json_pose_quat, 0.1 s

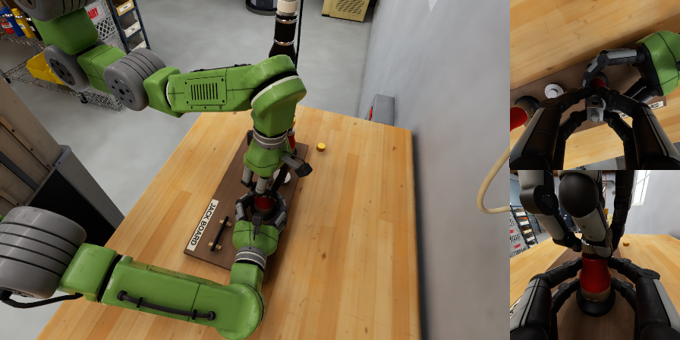R 484 34 64, 9 98 -18, 100 -9 0, 27, tips 18 -21 146, 18 22 146, -18 29 146, -18 -28 146. L 484 37 115, 0 0 -100, -58 -82 0, 6, tips 20 10 145, 18 -12 146, -18 -10 145, -18 10 145. Base. Camera 488 -290 589, -5 61 -79, 99 11 2
{"right": {"position": [0.484, 0.034, 0.064], "rotation": [0.432, -0.565, -0.520, -0.473], "gripper": 0.027, "thumb": [0.018, -0.021, 0.146], "index": [0.018, 0.022, 0.146], "middle": [-0.018, 0.029, 0.146], "ring": [-0.018, -0.028, 0.146]}, "left": {"position": [0.484, 0.037, 0.115], "rotation": [0.001, -0.953, 0.304, 0.000], "gripper": 0.006, "thumb": [0.020, 0.010, 0.145], "index": [0.018, -0.012, 0.146], "middle": [-0.018, -0.010, 0.145], "ring": [-0.018, 0.010, 0.145]}, "base": [0.000, 0.000, 0.000]}

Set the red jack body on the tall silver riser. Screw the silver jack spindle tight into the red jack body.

{"right": {"position": [0.484, 0.034, 0.063], "rotation": [0.432, -0.564, -0.520, -0.474], "gripper": 0.012, "thumb": [0.019, -0.008, 0.141], "index": [0.019, 0.003, 0.139], "middle": [-0.017, 0.011, 0.141], "ring": [-0.017, -0.010, 0.141]}, "left": {"rotation": [0.001, -0.954, 0.301, 0.000], "gripper": 0.025, "thumb": [0.019, 0.022, 0.146], "index": [0.018, -0.021, 0.146], "middle": [-0.018, -0.022, 0.146], "ring": [-0.018, 0.021, 0.146]}}
